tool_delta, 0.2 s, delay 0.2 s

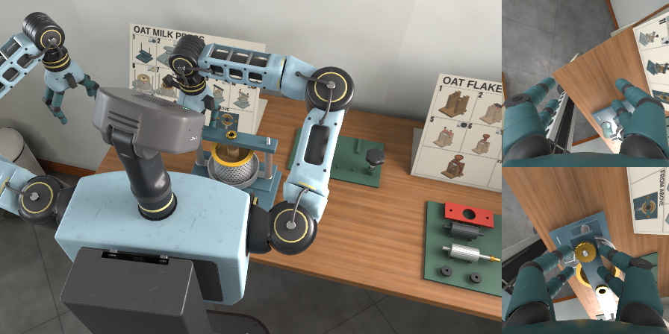R -142 835 756, 0 100 0, 57 0 82, 36, tips 18 -27 131, 19 26 131, -19 26 131, -19 -26 131. L -456 813 815, 0 100 0, 71 0 70, 84, tips 18 50 131, 19 -50 131, -19 -50 131, -19 50 131. Base. Camera 1083, -1 80 60, 100 2 0

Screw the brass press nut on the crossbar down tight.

R508514500500500378499t500500500i500500500m500499500 L500500500500500500499t500500500i500500501m500500500r500500500 B500500500
